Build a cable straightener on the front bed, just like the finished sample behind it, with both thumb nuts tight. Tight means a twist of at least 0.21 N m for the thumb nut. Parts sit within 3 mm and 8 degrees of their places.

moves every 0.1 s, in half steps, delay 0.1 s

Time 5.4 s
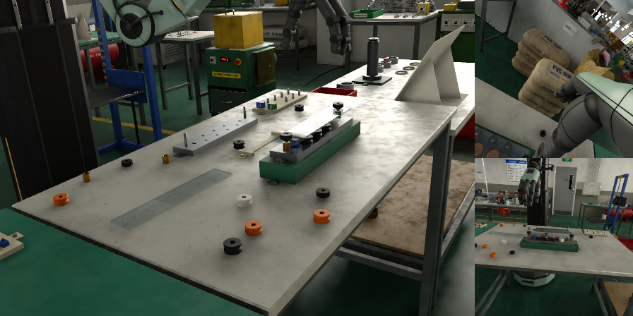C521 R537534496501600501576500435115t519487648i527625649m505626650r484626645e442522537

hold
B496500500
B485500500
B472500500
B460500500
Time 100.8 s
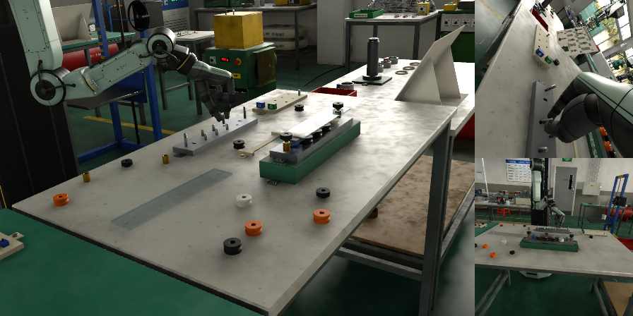C521 R484593579521595478587492548000t519543649i522565650m508554577r486551568e365565580

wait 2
R500502500
R500504500
hold
R498502500
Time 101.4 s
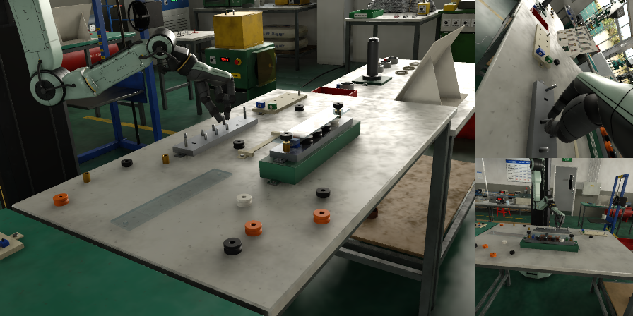C521 R484593579521595478587492548000t519543649i522565650m508554577r486551568e365565580

R500504500
R500504500
R500504500
hold
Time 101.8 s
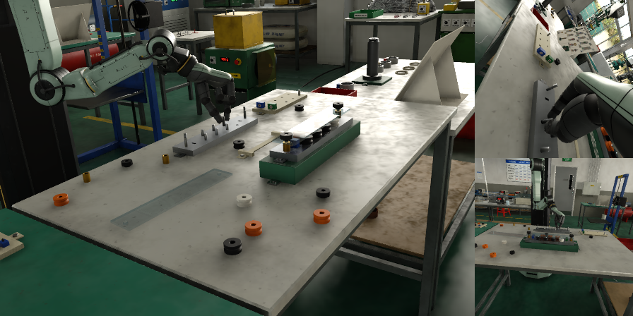C521 R484594579521595478587492548000t519543649i522565650m508554577r486551568e365565580

hold
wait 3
R498500500
R498502500
hold
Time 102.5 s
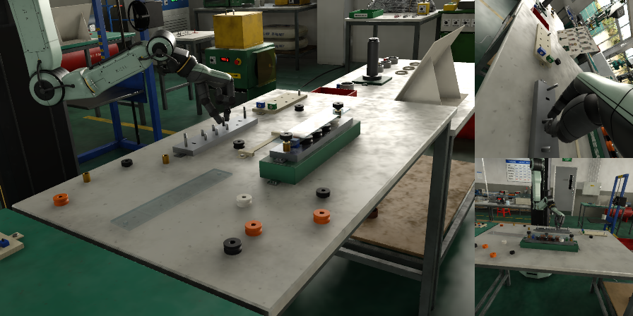C521 R483595579521595478587492548000t519543649i522565650m508554577r486551568e364565580

hold
R500502500
hold
hold
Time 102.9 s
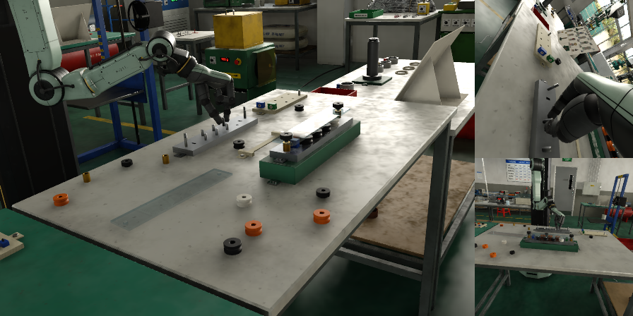C521 R483595579521595478587492548000t519543649i522565650m508554577r486551568e364565580

hold
R502504502
R502506502
R502506500
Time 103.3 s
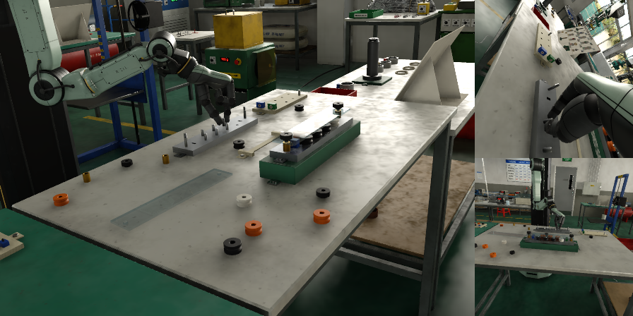C521 R484596579521595478587492548000t519543649i522565650m508554577r486551568e364565580

R500506500
R500506500
R500506500
Rt501507497
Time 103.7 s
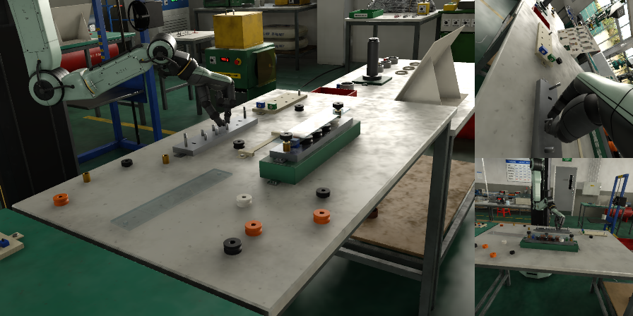C521 R484597579521595478587492548000t519543649i522565650m508554577r486551568e364565580

Rt501509497i501493498r500500499
Rt502510497i502491497m500500499
Rt502511497i502489496
Rt502509498i501491497
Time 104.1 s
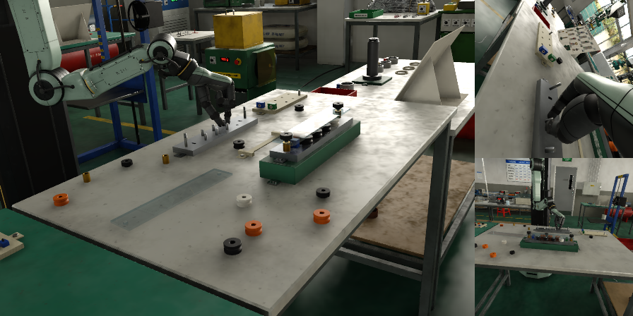C521 R484597579521595478587492548000t518544648i522565650m508554576r486551568e364565580

R500502502t501503499i500497499m500500501
R500500502t500499500i500501500m500500501
R500498500i500501500
Rt501499500i500501500
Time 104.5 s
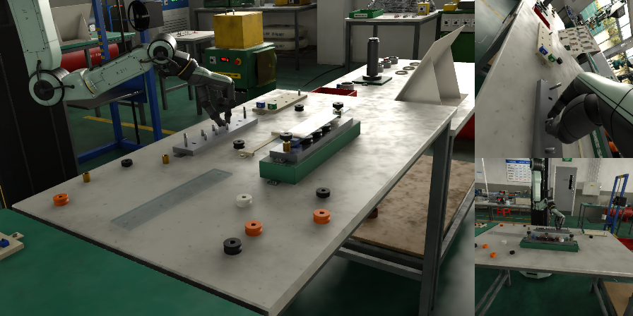C521 R484597579521595478587492548000t518543648i522567650m508554577r486551568e364565580

Rt501499500i500501500
R500498498t500497500i499503500
R500494498t501492500i499509500m500500502r500499504
R500488500t501492501i499510500m500501505r500499506
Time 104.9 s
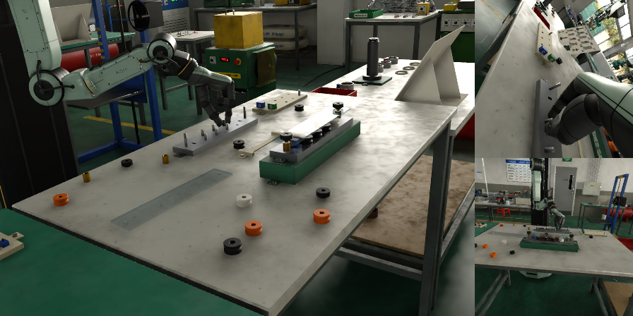C521 R484596579521595478587492548002t518540648i522569650m508554577r486551568e364565580

R500480500m500500506r500499506
R502472504t500499500m500500505r500499506
R514466520498500496500t500501500m500497506r500499506
R531464539497500494500m500498505r500499505
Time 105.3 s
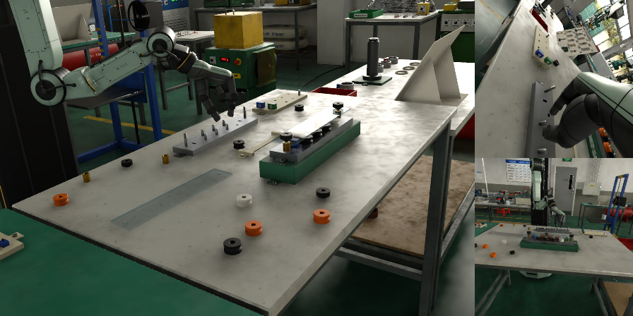C521 R484591580522595477587491548012t519534649i521578650m508553583r486550576e365565580

R544468553497500494500m500499504r500499503
R551476561m500501502
R556488566500500498500m500501502
R559496572
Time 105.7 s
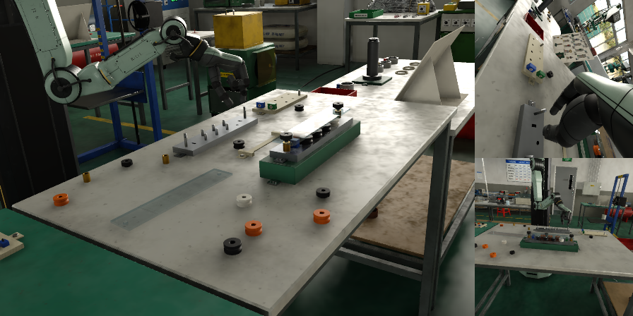C521 R495585592525594475587490548011t519535649i521578650m508552588r486548580e374564581

R559500576
R559500578
R559498576502498498500
R559498574
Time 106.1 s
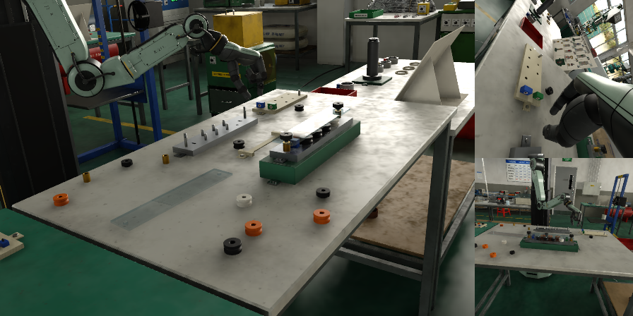C521 R508585609525594475587490548011t519535649i521578650m508552589r486548580e388561585

R559498572
R559498572
R559500572
R557500572
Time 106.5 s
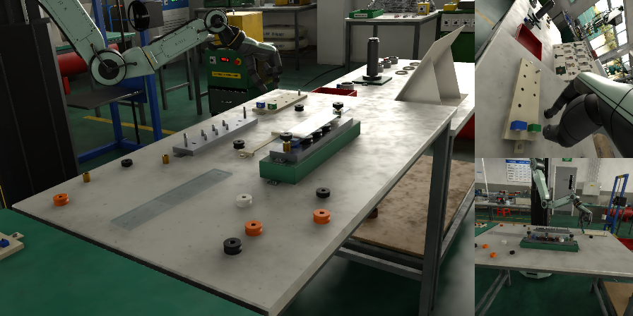C521 R521585625525594475587489548011t519535649i521578650m508552589r486548580e402556593

R555500572
R554498568
R556498568
R556502570
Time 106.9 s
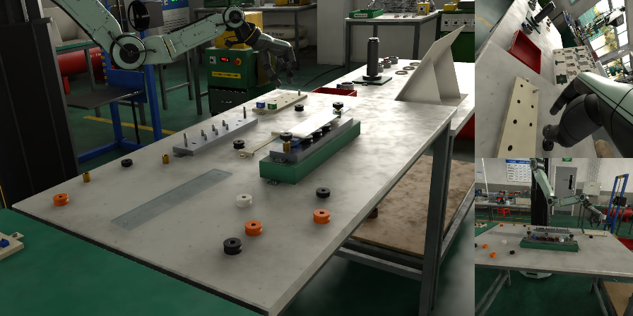C521 R534584641525594475587489548011t519535649i521578650m508552589r486548580e415547602

R551510563
R544520553
R535528540
R523534528
